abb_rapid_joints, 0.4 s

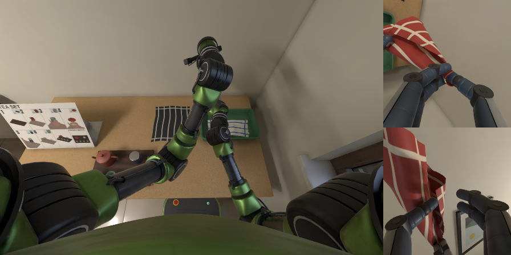R joints -24 -10 121 -60 -40 -38, 588 -44 1114, 86 51 -3, -51 86 0, 30, tips 0 -24 146, 12 23 147, -12 23 146. L joints -39 29 117 -50 -69 -139, 638 -52 1272, 76 -7 -64, 64 28 72, 0, tips 0 3 144, 12 -2 145, -12 -3 148. Torso joints 667. Base. Camera 99 1 1655, 48 1 -88, 2 -100 0
T_ROB_R: MoveAbsJ [-24.1,-10.1,121.3,-59.5,-39.7,-37.5], vmax, fine, tool0;
T_ROB_R: g_MoveTo 29.8;
T_ROB_R: Set_thumb [0.0,-23.6,145.6];
T_ROB_R: Set_index [11.5,23.2,146.7];
T_ROB_R: Set_middle [-11.5,23.3,146.4];
T_ROB_L: MoveAbsJ [-38.9,29.5,117.1,-50.5,-69.1,-139.5], vmax, fine, tool0;
T_ROB_L: g_MoveTo 0.0;
T_ROB_L: Set_thumb [0.0,3.2,144.3];
T_ROB_L: Set_index [11.5,-1.8,145.4];
T_ROB_L: Set_middle [-11.5,-3.4,147.7];
Set_torso [666.9];
Set_base [0.0,0.0,0.0];

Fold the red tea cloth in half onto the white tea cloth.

T_ROB_R: MoveAbsJ [-23.5,-9.2,120.5,-58.9,-39.3,-38.0], vmax, fine, tool0;
T_ROB_R: g_MoveTo 30.0;
T_ROB_R: Set_index [11.5,23.9,146.8];
T_ROB_R: Set_middle [-11.5,23.6,146.5];
T_ROB_L: MoveAbsJ [-39.0,29.5,117.1,-50.6,-69.2,-139.4], vmax, fine, tool0;
T_ROB_L: Set_thumb [0.0,-24.8,124.8];
T_ROB_L: Set_index [11.5,19.7,132.3];
T_ROB_L: Set_middle [-11.5,23.1,131.5];
Set_base [-0.1,0.2,0.0];
